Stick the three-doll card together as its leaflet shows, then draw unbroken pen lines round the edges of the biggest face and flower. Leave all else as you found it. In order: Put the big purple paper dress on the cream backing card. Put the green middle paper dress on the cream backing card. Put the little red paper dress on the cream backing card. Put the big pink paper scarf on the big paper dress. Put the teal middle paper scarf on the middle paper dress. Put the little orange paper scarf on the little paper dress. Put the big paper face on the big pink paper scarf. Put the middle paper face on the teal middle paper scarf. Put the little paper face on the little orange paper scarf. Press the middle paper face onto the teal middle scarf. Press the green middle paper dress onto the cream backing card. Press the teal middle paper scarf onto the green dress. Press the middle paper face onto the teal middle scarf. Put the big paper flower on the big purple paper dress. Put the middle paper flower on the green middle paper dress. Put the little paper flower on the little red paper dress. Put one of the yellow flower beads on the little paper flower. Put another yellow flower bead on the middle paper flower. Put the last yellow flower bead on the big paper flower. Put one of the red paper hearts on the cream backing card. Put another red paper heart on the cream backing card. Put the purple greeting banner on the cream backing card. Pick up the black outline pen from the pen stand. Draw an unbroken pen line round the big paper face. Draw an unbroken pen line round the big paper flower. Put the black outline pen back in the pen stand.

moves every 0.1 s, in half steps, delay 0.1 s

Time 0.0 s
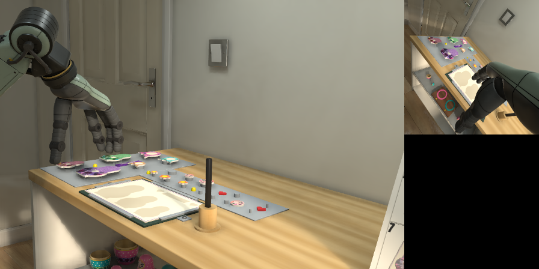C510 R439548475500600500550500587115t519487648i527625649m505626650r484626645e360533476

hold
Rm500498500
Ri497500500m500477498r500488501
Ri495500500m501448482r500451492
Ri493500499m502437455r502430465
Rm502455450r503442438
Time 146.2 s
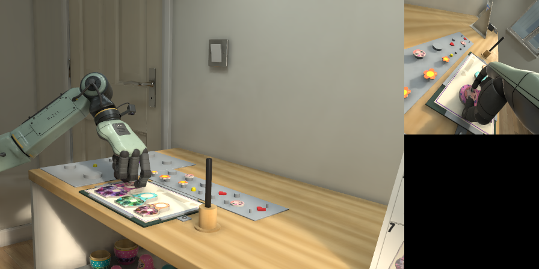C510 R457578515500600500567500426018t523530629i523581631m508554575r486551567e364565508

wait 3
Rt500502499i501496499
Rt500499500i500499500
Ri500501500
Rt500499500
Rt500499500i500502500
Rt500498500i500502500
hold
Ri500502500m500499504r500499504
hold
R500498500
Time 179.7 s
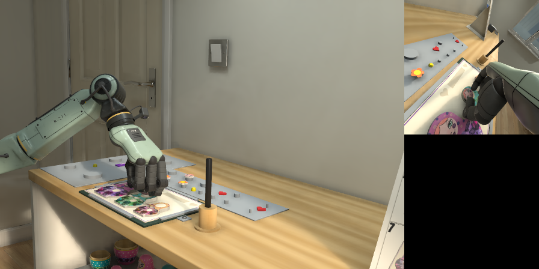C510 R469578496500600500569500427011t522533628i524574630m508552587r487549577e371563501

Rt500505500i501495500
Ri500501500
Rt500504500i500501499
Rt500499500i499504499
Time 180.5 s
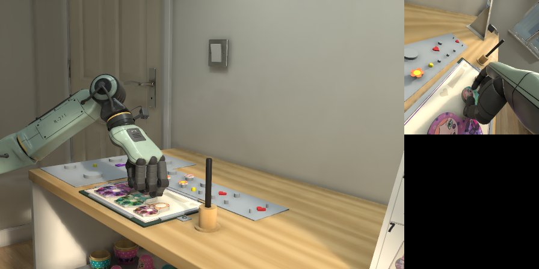C510 R469578496500600500569500427015t522532629i523580630m508552589r487548580e371563501

R500502500t500496499
Rt500501499
hold
hold
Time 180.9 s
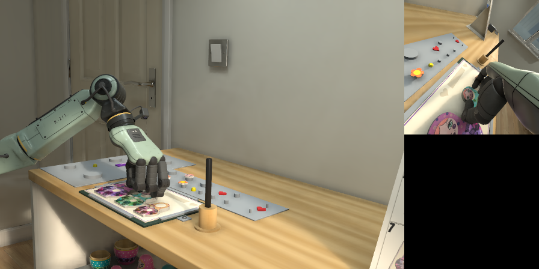C510 R469578496500600500569500427020t522528629i523582630m508552589r487548580e371563501

R500498500t500501500
R500496500
R500494500
R500492500
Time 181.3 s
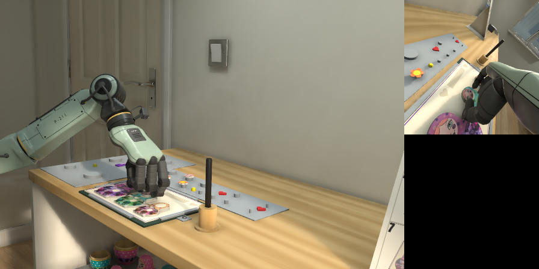C510 R469578496500600500569500427018t522530629i523582630m508552589r487548580e371563501

R500490500
R500488500
R501490503
R505492509
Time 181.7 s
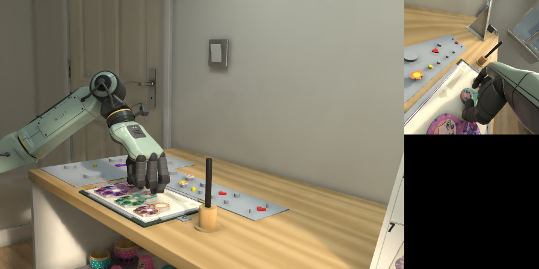C510 R469576496500600500569500427018t522530629i523582630m508552589r487548580e372562501

R511494523
R517496537
R526500552498502499500
R531500564
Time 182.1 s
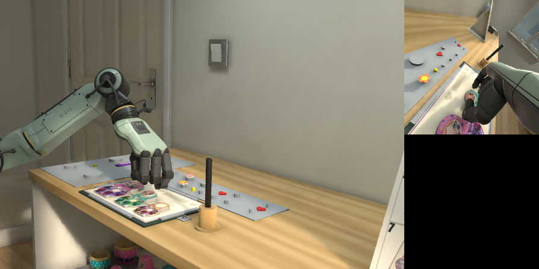C510 R472575502500600500568500427018t522530629i523582630m508552589r487548580e376559505

R537498576500502500500
R540498582
R543498585
R544498583501502498500
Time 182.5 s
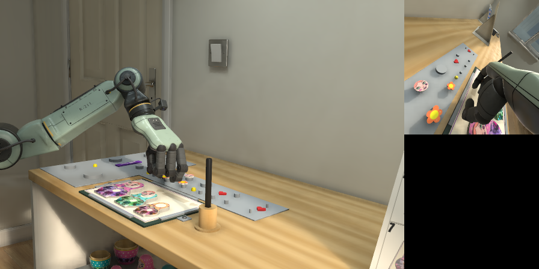C510 R481575519499600499567500426018t522530629i523582630m508552589r487548580e384552514

R541498580
R533500574
R526502561
R520504545503502499500
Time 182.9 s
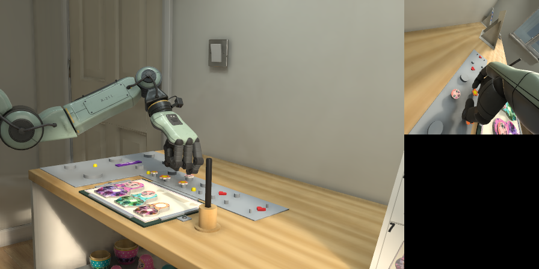C510 R489575536500600499566499425018t522530629i523582630m508552589r487548580e391542523

R512508526
R506510512
hold
hold
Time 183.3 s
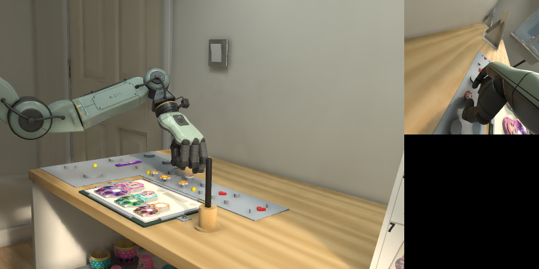C510 R491576542500600500566500425018t522530629i523582630m508552589r487548580e393540526

R500500500
hold
hold
R499502497
hold
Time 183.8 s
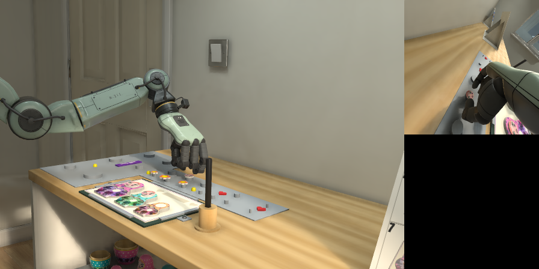C510 R491577542500600500566500425018t522530629i523582630m508552589r487548580e393540525

R500504496
R502506496
R502510496
R501510498
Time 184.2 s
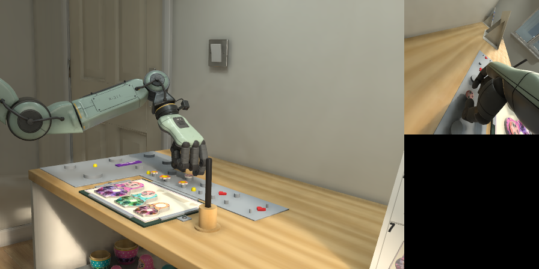C510 R492578541500600500566500425018t522530629i523582630m508552589r487548580e393540525

R498506499
R498502499
hold
hold
R499502502
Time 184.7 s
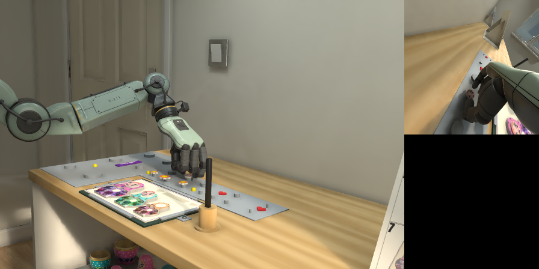C510 R491579541500600500566500425018t522530629i523582630m508552589r487548580e392541525

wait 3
R500500500
hold
hold
Rt500502500i500498500
Rt500505500i501495500
hold
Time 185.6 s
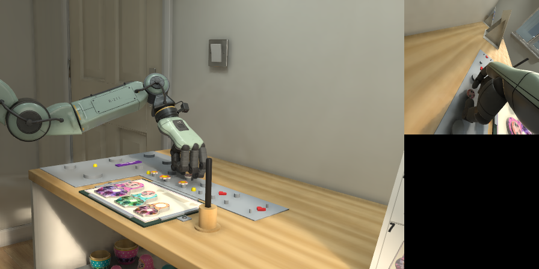C510 R491579541500600500566500425017t522531629i523581630m508552589r487548580e392541525

Ri501495500
Rt500502500i500495500
Ri500495500
Rt500502500i500495500
